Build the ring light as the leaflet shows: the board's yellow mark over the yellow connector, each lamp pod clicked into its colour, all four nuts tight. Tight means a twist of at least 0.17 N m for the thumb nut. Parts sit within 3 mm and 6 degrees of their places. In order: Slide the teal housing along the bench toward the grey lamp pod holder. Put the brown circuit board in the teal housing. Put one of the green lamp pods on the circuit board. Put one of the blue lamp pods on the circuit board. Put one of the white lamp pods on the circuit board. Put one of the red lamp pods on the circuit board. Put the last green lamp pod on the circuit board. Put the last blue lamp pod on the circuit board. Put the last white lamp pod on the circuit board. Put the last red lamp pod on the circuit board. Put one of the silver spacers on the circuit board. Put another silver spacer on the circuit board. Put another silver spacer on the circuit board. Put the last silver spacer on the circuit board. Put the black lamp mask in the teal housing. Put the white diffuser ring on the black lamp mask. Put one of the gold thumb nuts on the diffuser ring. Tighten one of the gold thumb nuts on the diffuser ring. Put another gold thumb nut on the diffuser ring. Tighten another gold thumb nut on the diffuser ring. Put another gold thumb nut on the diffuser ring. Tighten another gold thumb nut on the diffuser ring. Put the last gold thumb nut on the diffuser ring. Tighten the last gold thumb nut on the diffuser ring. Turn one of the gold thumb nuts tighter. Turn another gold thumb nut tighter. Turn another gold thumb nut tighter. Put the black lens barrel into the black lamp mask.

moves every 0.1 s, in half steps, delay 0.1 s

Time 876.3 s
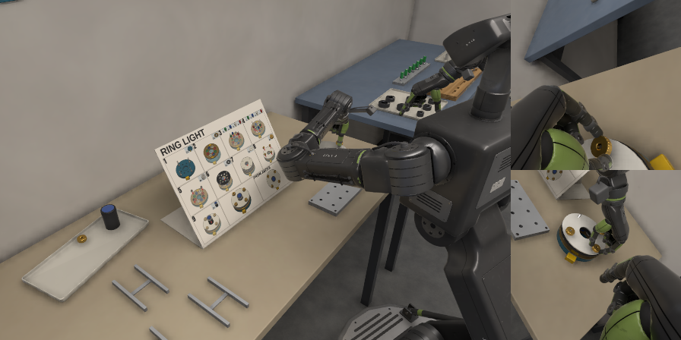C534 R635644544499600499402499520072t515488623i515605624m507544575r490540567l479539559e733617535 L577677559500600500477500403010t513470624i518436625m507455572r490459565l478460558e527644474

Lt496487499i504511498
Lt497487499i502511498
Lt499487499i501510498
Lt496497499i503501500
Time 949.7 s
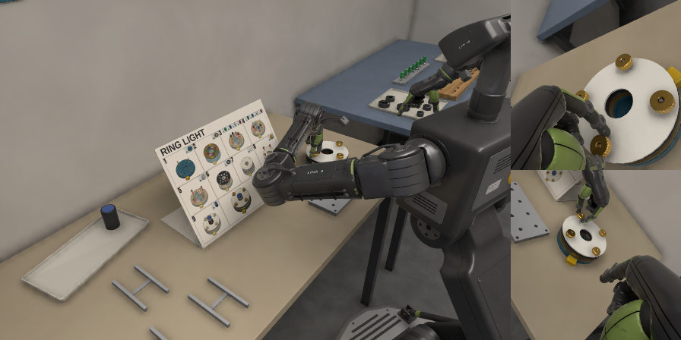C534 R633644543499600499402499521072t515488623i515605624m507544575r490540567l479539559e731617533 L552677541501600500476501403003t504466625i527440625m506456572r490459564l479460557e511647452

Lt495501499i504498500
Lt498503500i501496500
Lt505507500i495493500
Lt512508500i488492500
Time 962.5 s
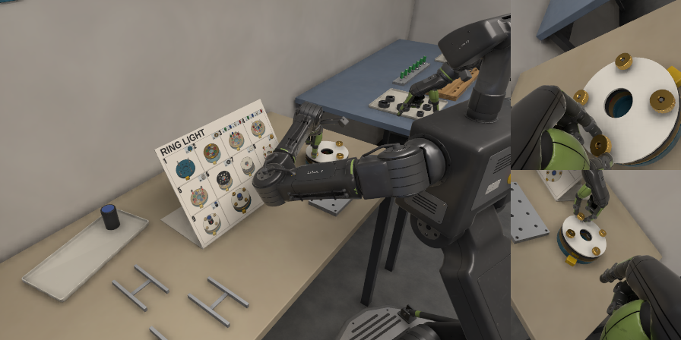C534 R633644543499600499402499521072t515488623i515605624m507544575r490540567l479539559e731617533 L552678541501600500476501403009t516470624i515435625m507456572r490459564l479460557e511647452

Lt496491498i504510497
Lt495490498i505510497
Lt495489498i505511497
Lt496488499i505511498
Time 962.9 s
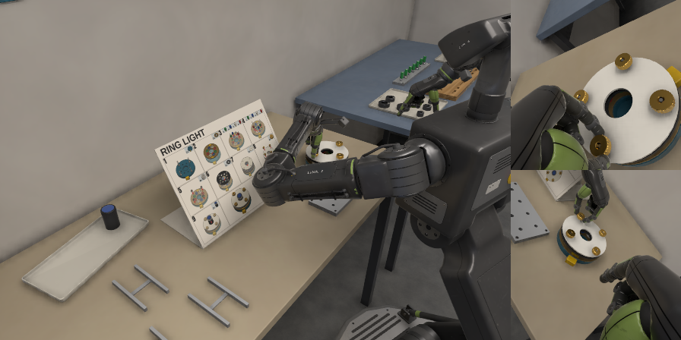C534 R633644543499600499402499521072t515488623i515605624m507544575r490540567l479539559e731617533 L552678541501600500476501403008t510469624i520436625m507456572r490459564l479460557e511647452

Lt497487499i503512498
Li501511498
Lt496497499i503502499
Lt495500499i504499499
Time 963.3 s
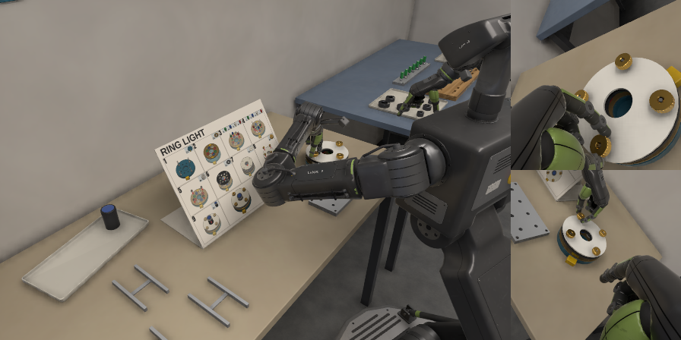C534 R633644543499600499402499521072t515488623i515605624m507544575r490540567l479539559e731617533 L552678541501600500476501403002t503465625i527441626m507456572r490459564l479460557e511647452

Lt495502500i504498500
Lt500504500i501496500
Lt507507500i494493500
Lt514508500i487492500
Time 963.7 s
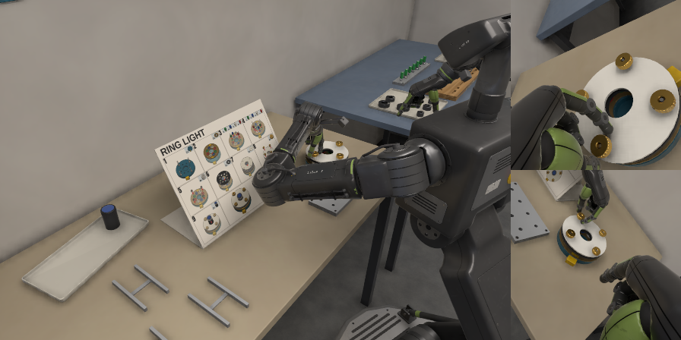C534 R633644543499600499402499521072t515488623i515605624m507544575r490540567l479539559e731617533 L552678541501600500476501403006t500468625i530438625m507456572r490459564l479460557e511647452

Lt515506499i485494500
Lt511501499i491500500
Lt505495499i497506499
Lt501490499i500511499
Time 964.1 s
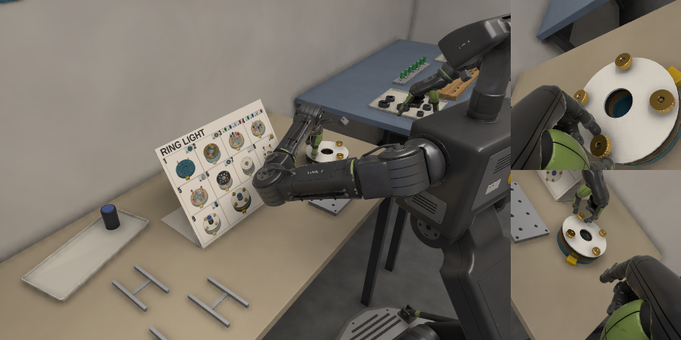C534 R633644543499600499402499521072t515488623i515605624m507544575r490540567l479539559e731617533 L552678541501600500476501403015t516473624i515432625m507456572r490459564l479460557e511647452

Lt500489498i501511498
Lt498492498
Lt497492498i502509497
Lt496492498i504509497
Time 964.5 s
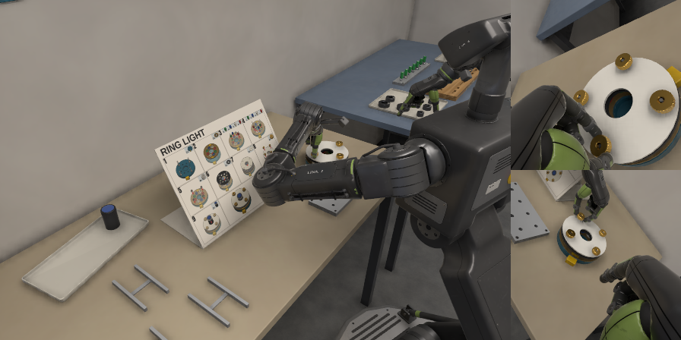C534 R633644543499600499402499521072t515488623i515605624m507544575r490540567l479539559e731617533 L552678541501600500476501403009t516470624i515435625m507456572r490459564l479460557e511647452

Lt495491498i505510497
Lt495489499i506510498
Lt495488499i504511498
Lt496487499i503511498
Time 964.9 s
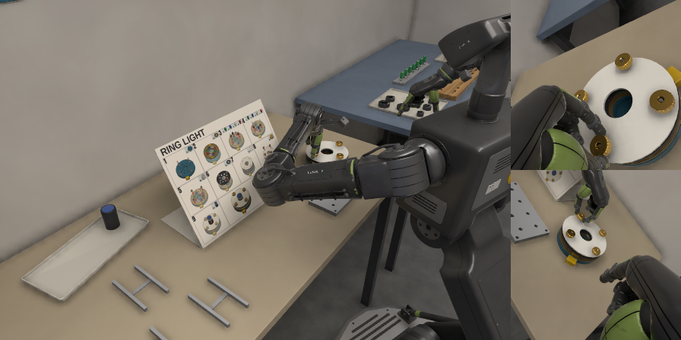C534 R633644543499600499402499521072t515488623i515605624m507544575r490540567l479539559e731617533 L552678541501600500476501403007t509469624i522437625m507456572r490459564l479460557e511647452

Li501511497
Lt500488498i500511497
Lt496499499i504501500
Lt495502499i505498500
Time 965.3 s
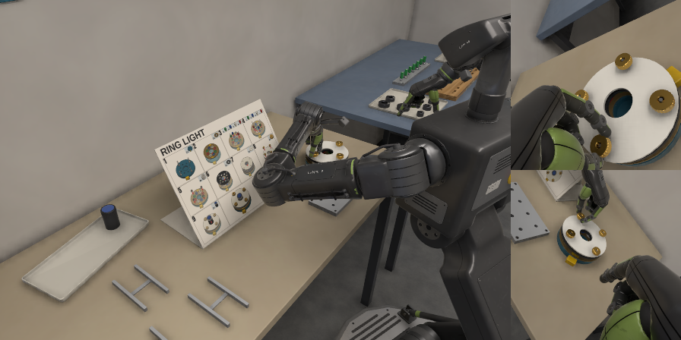C534 R633644543499600499402499521072t515488623i515605624m507544575r490540567l479539559e731617533 L552678541501600500476501403001t502465625i528441625m507456572r490459564l479460557e511647452

Lt497503500i503496500
Lt503507500i497493500
Lt511508500i489492500
Lt516507500i485494500
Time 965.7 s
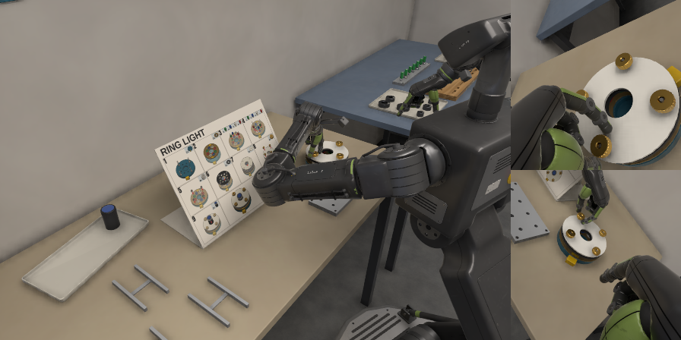C534 R633644543499600499402499521072t515488623i515605624m507544575r490540567l479539559e731617533 L552678541501600500476501403009t501469624i529436625m507456572r490459564l479460557e511647452

Lt513503500i488498500
Lt507497499i494503499
Lt502492499i499509499
Lt501489498i501511498
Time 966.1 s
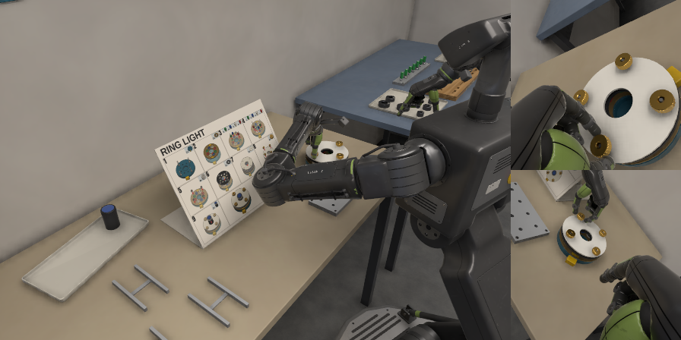C534 R633644543499600499402499521072t515488623i515605624m507544575r490540567l479539559e731617533 L552678541501600500476501403013t516472624i515433625m507456572r490459564l479460557e511647452

Lt499491498i502510498
Lt498492498
Lt496492498i503509498
Lt495491498i504510497
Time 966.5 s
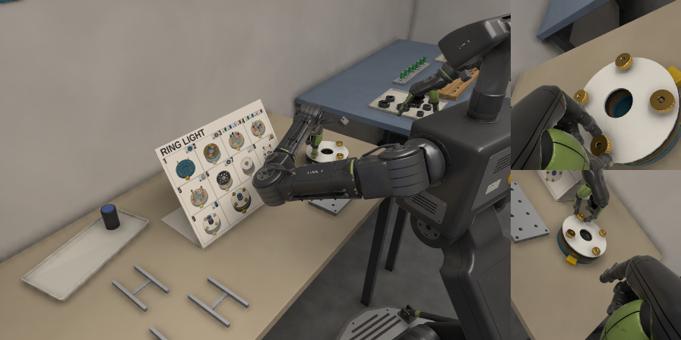C534 R633644543499600499402499521072t515488623i515605624m507544575r490540567l479539559e731617533 L552678541501600500476501403009t515470624i516435625m507456572r490459564l479460557e511647452

Lt495490498i505511497
Lt495489498i505511497
Lt496488499i504511498
Lt498487499i503511498
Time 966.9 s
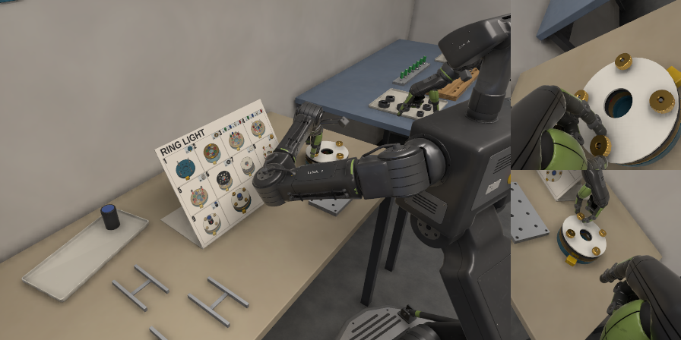C534 R633644543499600499402499521072t515488623i515605624m507544575r490540567l479539559e731617533 L552678541501600500476501403006t507468624i523438625m507456572r490459564l479460557e511647452

Li501511498
Lt496498500i503502500
Lt495501500i504499500
Lt496502500i504497500
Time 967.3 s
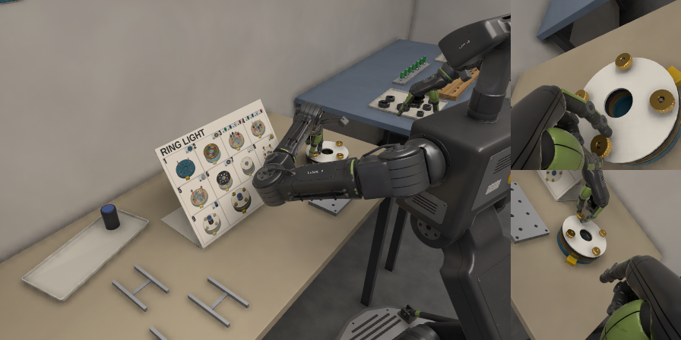C534 R633644543499600499402499521072t515488623i515605624m507544575r490540567l479539559e731617533 L552678541501600500476501403002t501465625i529441626m507456572r490459564l479460557e511647452

L499500497t501505500i500495500
Lt508507500i492492500
Lt515508500i486493500
Lt515506499i486495499
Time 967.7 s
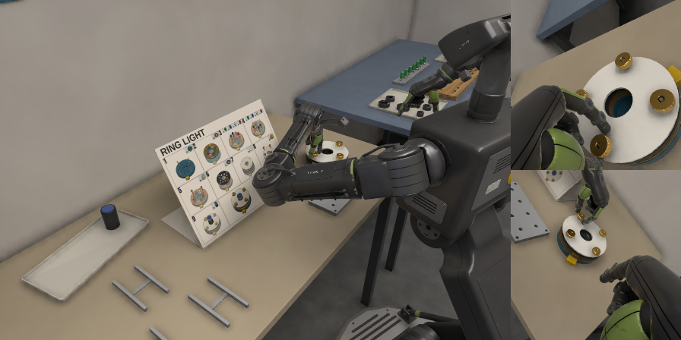C534 R633644543499600499402499521072t515488623i515605624m507544575r490540567l479539559e731617533 L552678541501600500476501403011t504471625i526434626m507456572r490459564l479460557e511648451

Lt510500499i492501499
Lt504494498i497507499
Lt501489498i501511499
Lt498490498i501511498
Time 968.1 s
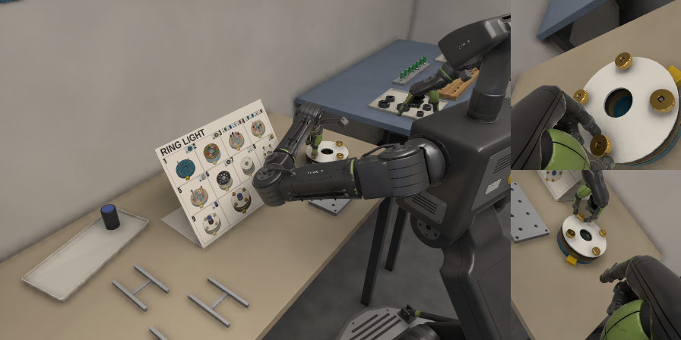C534 R633644543499600499402499521072t515488623i515605624m507544575r490540567l479539559e731617533 L552678541501600500476501403011t517471624i515434625m507456572r490459564l479460557e511648451

hold
Lt497492499i503509498
Lt496491499i504510498
Lt495490498i505510497
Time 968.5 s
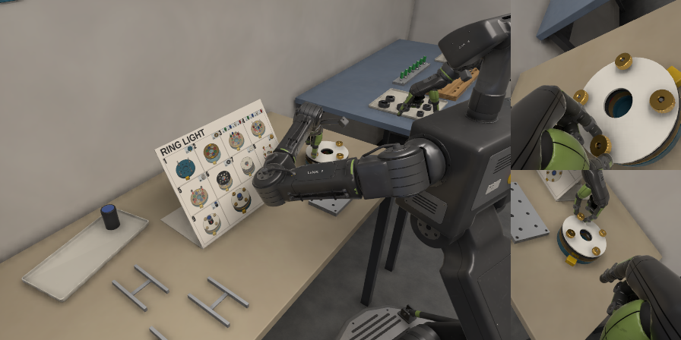C534 R633644543499600499402499521072t515488623i515605624m507544575r490540567l479539559e731617533 L552678541501600501476501403009t514470624i516435625m507456572r490459564l479460557e511648452

Lt495489498i505511497
Lt496488498i505511497
Lt497488498i503512497
Lt499488499i501511498
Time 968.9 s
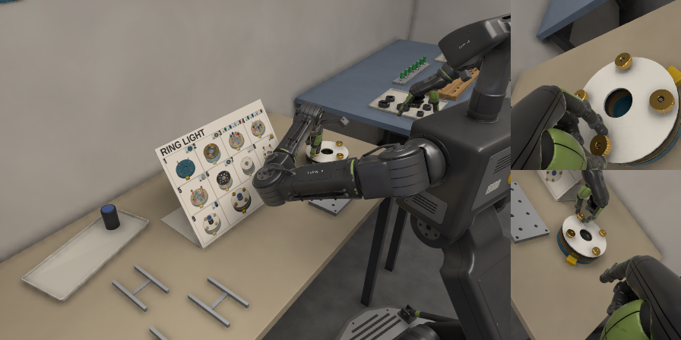C534 R633644543499600499402499521072t515488623i515605624m507544575r490540567l479539559e731617533 L552678541501600500476501403005t506467624i525438625m507456572r490459564l479460557e511648452

Lt496497500i503503500
Lt496500500i504500500
Lt495501500i504498500
Lt498503500i501496500
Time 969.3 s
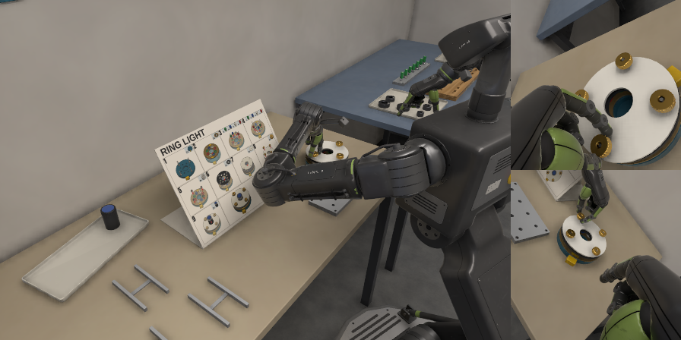C534 R633644543499600499402499521072t515488623i515605624m507544575r490540567l479539559e731617533 L551678541501600500476501403002t500465624i530440625m507456572r490459564l479460557e511647452

Lt505507500i495493500
Lt513508500i488492500
Lt516507500i485494500
Lt512502499i490499500
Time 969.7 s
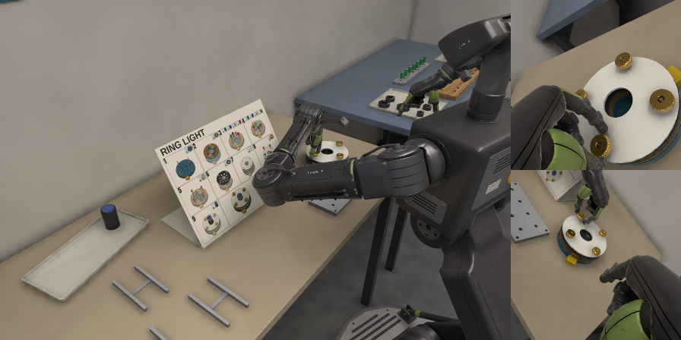C534 R633644543499600499402499521072t515488623i515605624m507544575r490540567l479539559e731617533 L552678541501600500476501403013t508472625i522432626m507456572r490459564l479460557e511648451

Lt506496498i496505499
Lt502491498i500510498
Lt501489498i501511498
Lt498491499i501510498
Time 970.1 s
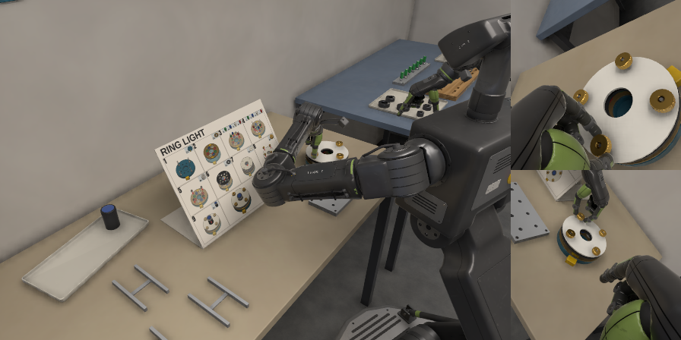C534 R633644543499600499402499521072t515488623i515605624m507544575r490540567l479539559e731617533 L552678541501600500476501403010t517470624i515435625m507456572r490459564l479460557e511648451

Lt497492498i502510498
Lt496492498i503510498
Lt495491498i504510498
Lt494490498i505511497
Lt495488498i505511497
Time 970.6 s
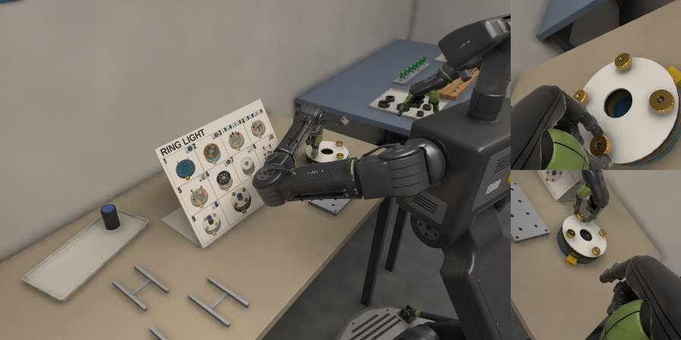C534 R633644543499600499402499521072t515488623i515605624m507544575r490540567l479539559e731617533 L552678541501600500476501403009t513470624i518435626m507456572r490459564l479460557e511648452

Lt496487498i504512497
Li502512498
Lt500488499i501511498
Lt496498500i503501500
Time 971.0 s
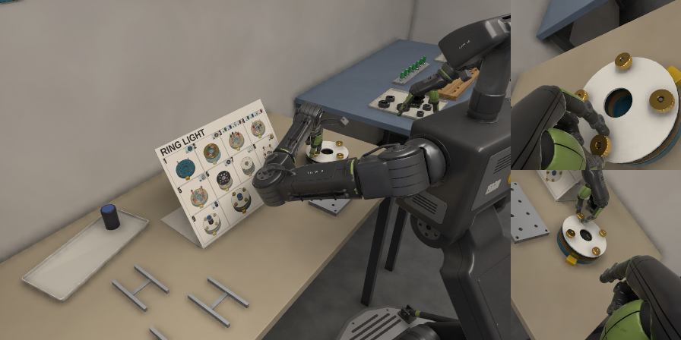C534 R633644543499600499402499521072t515488623i515605624m507544575r490540567l479539559e731617533 L552678541501600500476501403003t504466624i526440626m507456572r490459564l479460557e511648451

Lt495501500i505498499
Lt496503500i503497500
Lt502506500i498494500
Lt510508500i491492500
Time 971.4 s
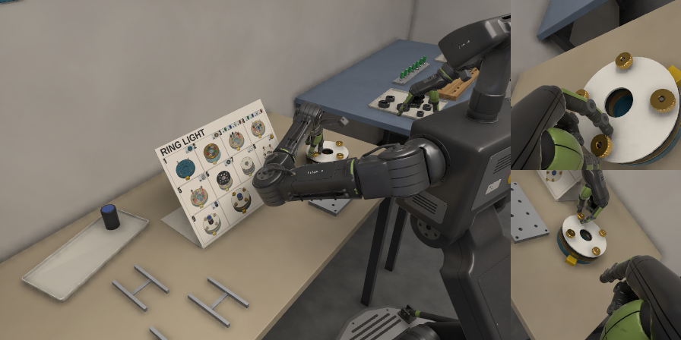C534 R633644543499600499402499521072t515488623i515605624m507544575r490540567l479539559e731617533 L551678541501600500476501403005t499467624i531439625m507456572r490459564l479460557e511648451

Lt515507500i485493500
Lt514504500i488497500
Lt508499499i493502499
Lt503493499i498508499
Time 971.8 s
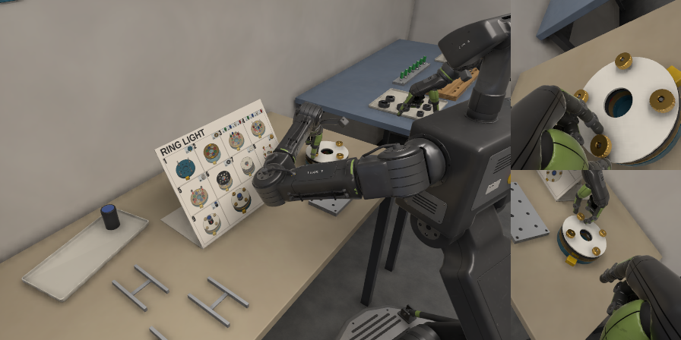C534 R633644543499600499402499521072t515488623i515605624m507544575r490540567l479539559e731617533 L552678541501600500476501403015t513474625i517431626m507456572r490459564l479460557e511648451

Lt501489498i501511498
Lt498491498i501510498
hold
Lt497492498i503510498
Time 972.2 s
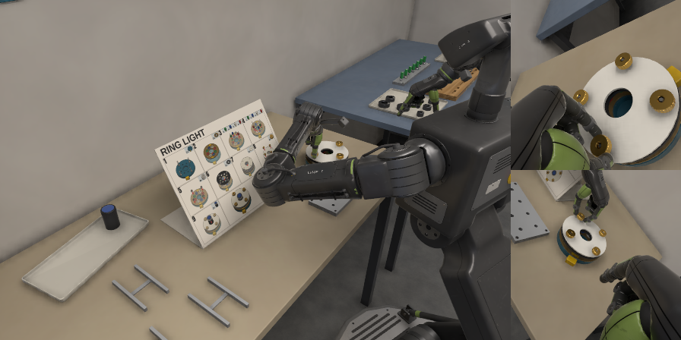C534 R633644543499600499402499521072t515488623i515605624m507544575r490540567l479539559e731617533 L552678541501600500476501403010t516470624i515435625m507456572r490459564l479460557e511648451

Lt496491498i504510498
Lt494490498i505511497
Lt495489498i505511497
Lt495488498i504512497
